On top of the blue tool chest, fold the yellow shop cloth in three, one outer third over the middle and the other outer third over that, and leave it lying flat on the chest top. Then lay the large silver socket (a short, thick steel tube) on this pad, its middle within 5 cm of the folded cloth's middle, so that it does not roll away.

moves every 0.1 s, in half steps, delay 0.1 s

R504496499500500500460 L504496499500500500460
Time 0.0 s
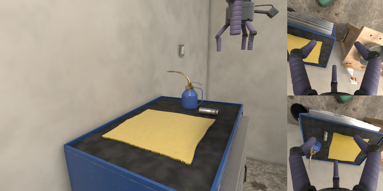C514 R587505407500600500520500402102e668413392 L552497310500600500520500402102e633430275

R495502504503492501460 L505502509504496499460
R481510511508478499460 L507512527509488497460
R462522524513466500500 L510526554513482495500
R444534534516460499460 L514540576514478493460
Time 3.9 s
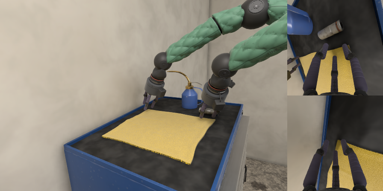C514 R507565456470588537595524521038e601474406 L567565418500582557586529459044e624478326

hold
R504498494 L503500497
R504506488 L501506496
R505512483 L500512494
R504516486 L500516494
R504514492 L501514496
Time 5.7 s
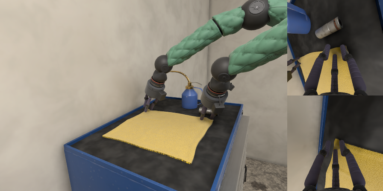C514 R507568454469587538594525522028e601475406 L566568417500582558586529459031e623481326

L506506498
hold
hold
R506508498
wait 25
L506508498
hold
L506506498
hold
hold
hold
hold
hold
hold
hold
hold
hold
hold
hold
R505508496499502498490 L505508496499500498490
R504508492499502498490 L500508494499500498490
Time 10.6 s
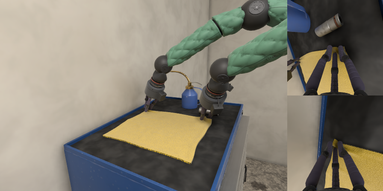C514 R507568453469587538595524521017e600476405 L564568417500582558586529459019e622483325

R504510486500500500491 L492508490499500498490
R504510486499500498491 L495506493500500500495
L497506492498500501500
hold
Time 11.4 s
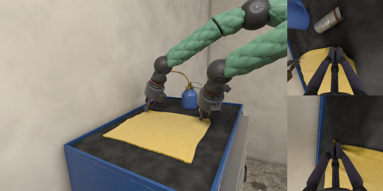C514 R506569451469587538595524521007e600476405 L562569416500582558586529459006e621485325

hold
hold
hold
R502484493 L502486493
R498464488 L500468489
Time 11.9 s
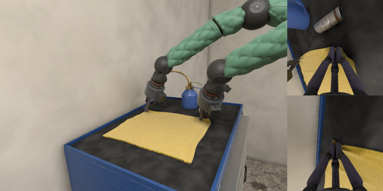C514 R506569451469587537595525521005e600475405 L562569416500582557586529459006e621485325

R491448480 L495452480
R486438471 L490444472
R482442460 L486448460
R475452452 L480456454
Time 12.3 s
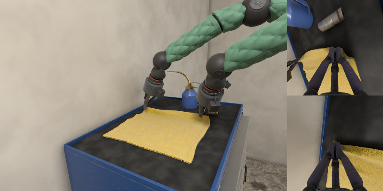C514 R505563449469588537595525521005e601472403 L561564414500582557586529459006e621480323

R469462447 L474464450
R462470441 L473472446
R462480439 L471482442
R463490437 L473492440
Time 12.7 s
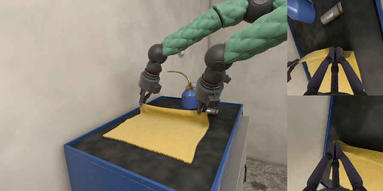C514 R500557441469588537595525521005e598471399 L557558406500582557586529459006e619475318

R464502440 L472502444
R468512444 L473510448
R470522451 L478520455
R477530457 L482528460
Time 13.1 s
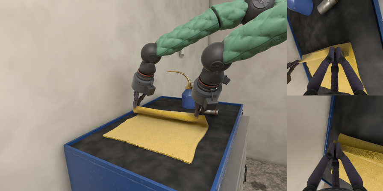C514 R493558431469588537595524521005e593477392 L551558397500582557586529459006e616475311

R482540468 L489536470
R490542478500500500531 L495538479500500500529
R495532487 L501528485
R496514495 L507512489
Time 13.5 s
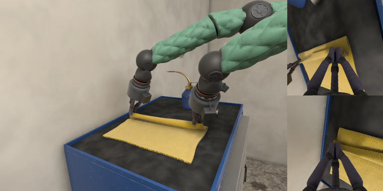C514 R490563426470588537595524521005e591482389 L549563392500582557587529459006e614477310

R496498501 L515498488
R493492505 L523492486
L519492487
hold
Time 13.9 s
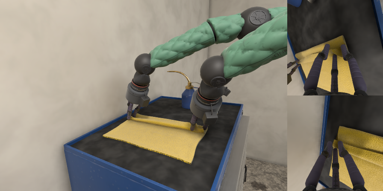C514 R488565426470588537595524521035e590487388 L551565390500582557587529459036e615475308

R504496499
hold
hold
hold
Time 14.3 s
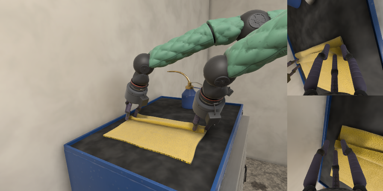C514 R487565427470588537595524521036e590488388 L552565390500582557587529459036e615475308

hold
R497494486 L497494484
R489492474 L488492470
R478490455 L475488452
R471488442503498501500 L466484438500500500508
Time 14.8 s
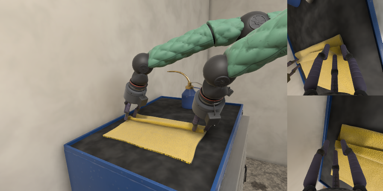C514 R485565424470588537595524520036e588490386 L550565387500582557587528459036e614474306

R467482435504488505500 L459480432498498501500
R466478433507476508500 L456476429496496499500
R468476433508468510500 L456478429494494500500
R470478432508462512500 L454480429494494500500
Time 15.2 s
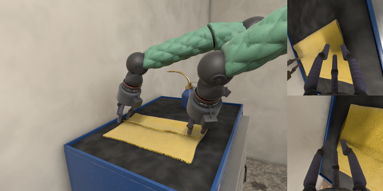C514 R479562414464586536592526530036e587491380 L542562376499583556587528460044e611474300

R471482428508460512500 L452486430492494501500
R472490427509458514500 L450490429492494501500
R472500427507458514500 L453502432492492501500
R474512433507458514500 L458514434491492499500
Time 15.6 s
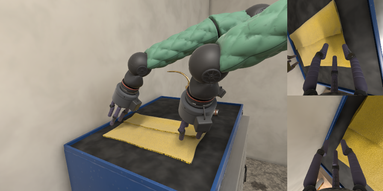C514 R474561404452582532582529549036e588486379 L535560366498585553588526461044e610475296

R478518448507460514500 L469522447493492498500
R485518463508462512500 L478520461494494500500
R493510479505472509500 L490516478
R500502487504484505500 L499504490496498501500
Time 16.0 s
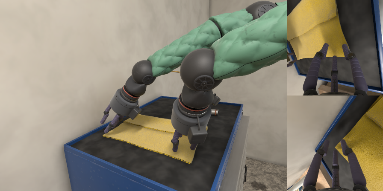C514 R470564396440577523567532567036e588484379 L529564358497587549590524464044e608480294

hold
hold
hold
hold
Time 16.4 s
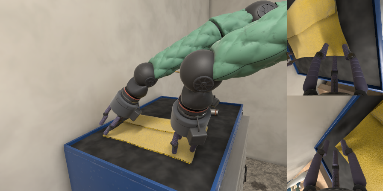C514 R469565395438576521564532570036e588484380 L529565357496588548590524464044e607481294

R506500498 L503502501
R505508496 L501512504
R507518495 L502520506
R505522496 L501524504
R505520496 L502520499
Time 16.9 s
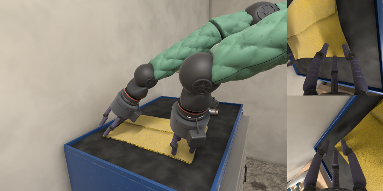C514 R469567395438576521564533570036e588486380 L529567358496588548590524464044e607484295

R505514496 L504516499
R507516495
R505514496 L506512498
R505512496499500498490 L504510499500500500490
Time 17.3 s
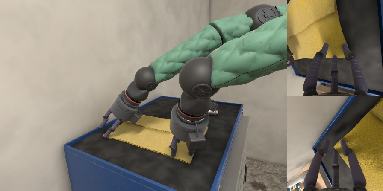C514 R469567395437575521563533570036e588487379 L528568358495587548590525464044e607485295

L504508499
hold
R507510495
L506504498500500500497
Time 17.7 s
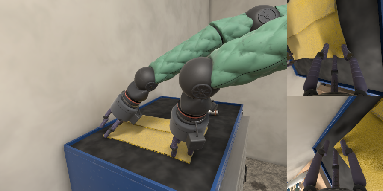C514 R469568395438575521563533570032e588487379 L528568358495587548590525464034e607485295

R508506497 L506504498500500500490
L506504498500500500504
L506502498500500500509
hold
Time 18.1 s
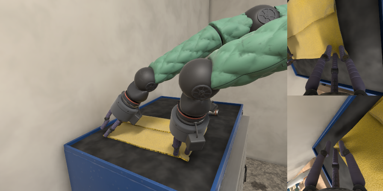C514 R469568395438575521563533570026e588487379 L528568358495587548590525464024e607485295

L506504498
hold
L508506499499500498497
hold
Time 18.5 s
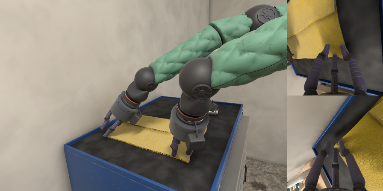C514 R469568395438575521563533570026e588487380 L528568358495587548590525465033e607485295

hold
R508508497
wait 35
R508508497499500498490 L508508497500500500490
R511510500499500498490 L507508495
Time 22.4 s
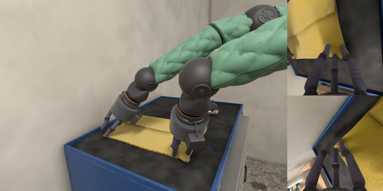C514 R469568395438575521563533570026e588487380 L528568358495587548590525465031e607485295

R511512502499500498490 L506510494500502500490
R514512504 L505510490
R512508504500500500492 L503508490499500498490
R515510505500500500492 L504508488499500498490
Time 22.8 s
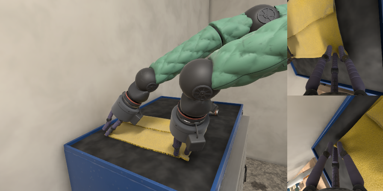C514 R470568395438575521563533570015e588486380 L528568358495587548590525464019e607485294

R515510505499500498492 L505506490499500498493
R513508506 L506506492500500500494
R512508504499500498495
L504504494
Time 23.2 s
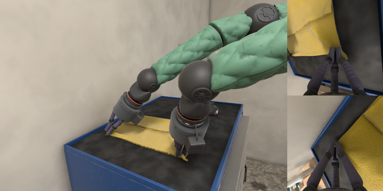C514 R471569396437575521563533570006e589485381 L528569357495587548590524464006e607486294

hold
hold
hold
hold
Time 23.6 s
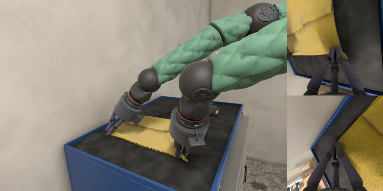C514 R471569396437575520563533570005e589485382 L528569357495587549590525465006e607485294

hold
R510484503 L511480500
R513462508 L513454508
R517442519 L522434520
R523430530 L528424531
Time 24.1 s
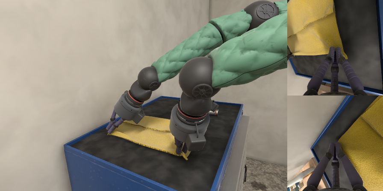C514 R472567397438576520563533570005e589483382 L528566357495587548590524465006e607483294

R532434542 L539430544
R537444551 L544440553
R539456558 L548452564
R541464562 L552462569
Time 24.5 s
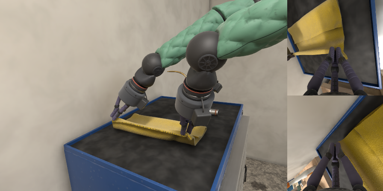C514 R477556405438576520563533570005e594471388 L534555366495587548590525465006e611472297

R543476568 L553474573
R545486567 L555488572
R542500566 L554502570
R540512560 L551516567
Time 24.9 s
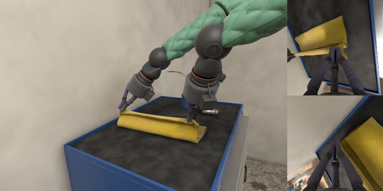C514 R483554416438576520563533570005e599466394 L542552378495588548590524464006e615468303

R536524553 L543528557
R530532544 L538542548
R522542533 L531554534
R516548522501502502531 L523558524499500498530
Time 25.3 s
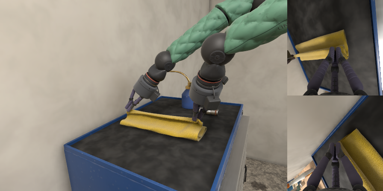C514 R488558424438576520563533570005e601466398 L548557386495587548590525464006e616469308

R508536512 L516542509
R502518506 L515522499
R497500503 L516502490
R494494502 L520492485
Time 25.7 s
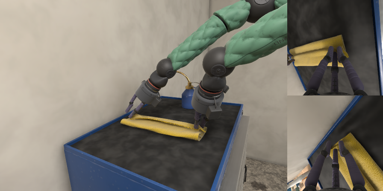C514 R488564426438575521564533570036e600470400 L550564388496588548590524464027e616473310

L518494485
hold
hold
hold
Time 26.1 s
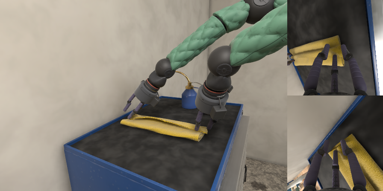C514 R488564427438575521564533570036e600471400 L552563387496588548590524464036e617470309

hold
R514492510 L510492511
R527486522499500498500 L521484522
R548476534498504494500 L532464531
R568464538493510492500 L541440526
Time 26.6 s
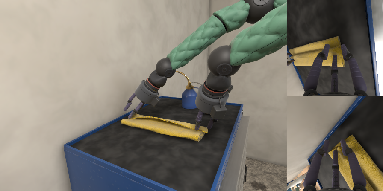C514 R489563428438576521564533570036e600470401 L553563388496588548590524465036e617470309

R593452525488520485500 L544412497
R613444509483526481539 L543398466
R631452492481532477500 L538398440
R640464483479534476500 L533410429
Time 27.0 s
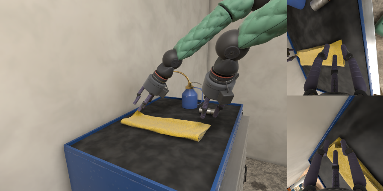C514 R501557433445580522571532562036e607459404 L559552390495588548590524465036e622459308

R645478479478534474500 L526430434
R647486478478534474500 L519448447
R649490478478534474500 L513466466500502500500
R650492480478534474500
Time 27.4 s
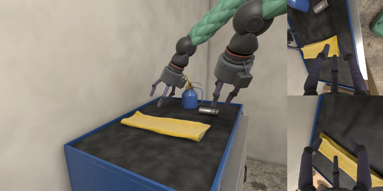C514 R523553431459589520585529544075e617446404 L563540379495588548590524465036e626446299

R650492486477536472500
R649494495476536473500
R648496505476534473500
R644502513476534474500
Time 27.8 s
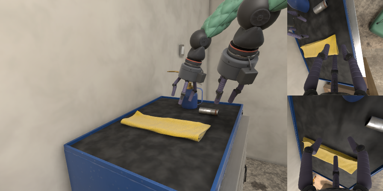C514 R546552429476596516595520524075e627437405 L564538377496588548590524464036e627445298

R631508518478534474500
R613518520478534474500
R587526518481530477500
R560530515485524482500
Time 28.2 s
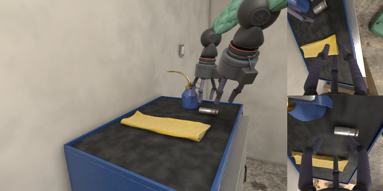C514 R567553432491599506600509504075e635434407 L564538377496588548590524464036e627445298

R535522509492514488500
hold
R509500501
hold
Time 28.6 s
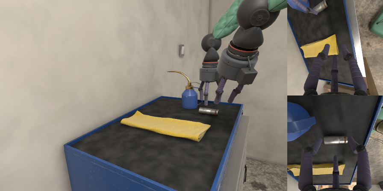C514 R574558434500600500600500493075e634436410 L564538377496588548590524464036e627445298

hold
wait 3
R500498500
hold
hold
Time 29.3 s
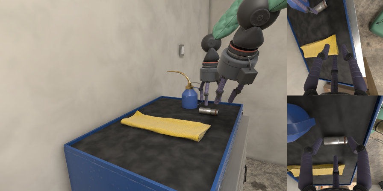C514 R575558434500600500600500493075e634436410 L564538377496588548590524464036e627445298

hold
hold
R504510501
R507524502
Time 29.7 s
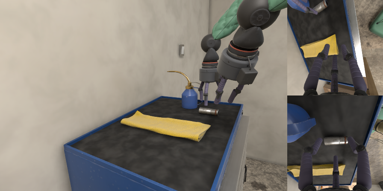C514 R574558434500600500600500493075e634436410 L564538377496588548590524464036e627445298

R508540504
R507548502
R504544501
R504534499
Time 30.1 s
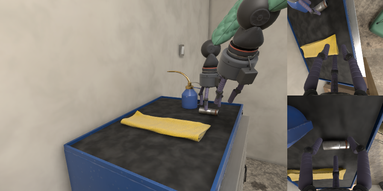C514 R575564435500600500600500493075e632439412 L564538377496588548590524464036e627445298

R503518497
hold
hold
R504498499500500500460
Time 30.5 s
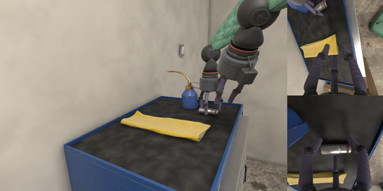C514 R575568435500600500600500493075e630442413 L564538377496588548590524464036e627445298

R504498499500500500460
R502498499500500500460
R502496499
R502496499500500500460
R502494499500500500474
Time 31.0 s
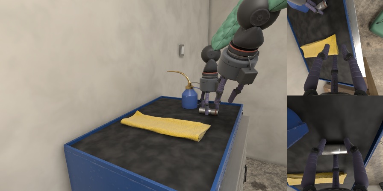C514 R575568435500600500600500493042e630442413 L564538377496588548590524464036e627445298

hold
hold
R503496497
hold
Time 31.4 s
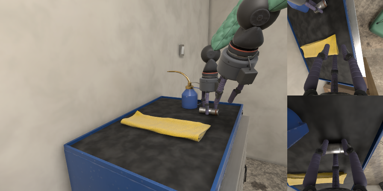C514 R575568435500600500600500493041e630442413 L564538377496588548590524464036e627445298

R503496497
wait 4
R497480497
R491462493
R476440485
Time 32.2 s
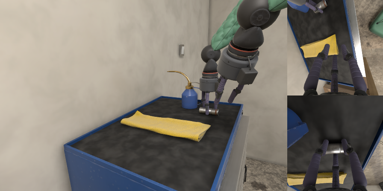C514 R575568435500600500600500493041e631441412 L564538377496588548590524464036e627445298

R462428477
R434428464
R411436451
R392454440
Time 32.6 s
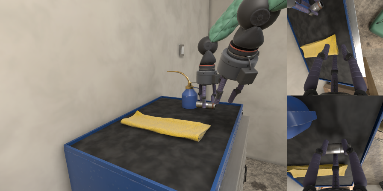C514 R568557431500600500600500493041e629438409 L564538377496588548590524464036e627445298

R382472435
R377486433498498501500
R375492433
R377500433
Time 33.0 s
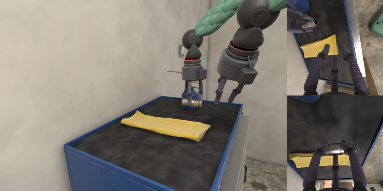C514 R551554423501600500600499493041e621442405 L564538377496588548590524464036e627445298

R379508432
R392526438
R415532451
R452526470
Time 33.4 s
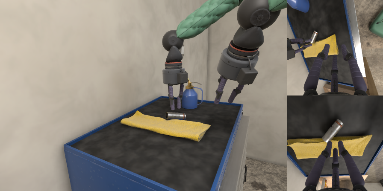C514 R531555412501600499600499494020e608453399 L564538377496588548590524464036e627444298

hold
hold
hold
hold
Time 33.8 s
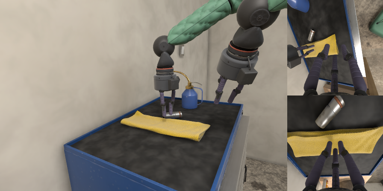C514 R525559409501600499600499494020e603459397 L564538377496588548590524464036e627444298

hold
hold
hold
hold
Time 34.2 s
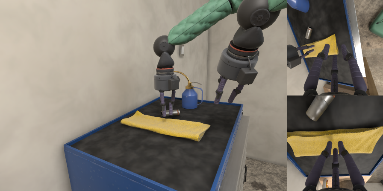C514 R524559409500600499600500494020e603459397 L564538377496588548590524464036e627444298

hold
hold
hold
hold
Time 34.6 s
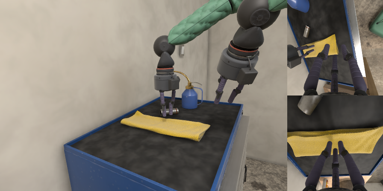C514 R525559409500600499600500494020e603459397 L564538377496588548590524464036e627444298

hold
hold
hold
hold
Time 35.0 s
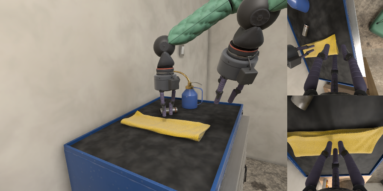C514 R525559409500600499600500494020e603459397 L564538377496588548590524464036e627444298

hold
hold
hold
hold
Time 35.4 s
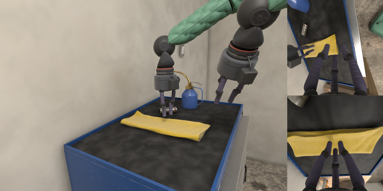C514 R525559409500600499600500494020e603459397 L564538377496588548590524464036e627444298

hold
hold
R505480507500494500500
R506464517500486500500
